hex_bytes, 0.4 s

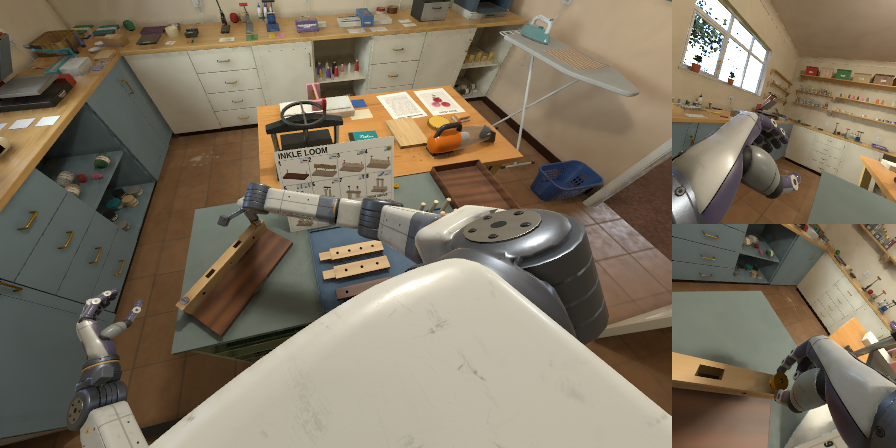R -289 655 464, -1 100 0, -67 -1 74, 10, tips 9 29 125, 20 64 126, 6 45 73, -10 41 66, -22 40 59. L -553 605 174, 12 31 94, 79 55 -28, 46, tips 15 -16 124, 20 -77 125, 4 -77 125, -13 -78 121, -28 -80 109. Base. Camera 1611, 0 83 56, 100 0 0

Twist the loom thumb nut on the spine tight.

800800800800800800D8F7F473F8277D68C8825800800800800800800800800800800800800800800800846800800800800800800800800800800800800800800800800800800
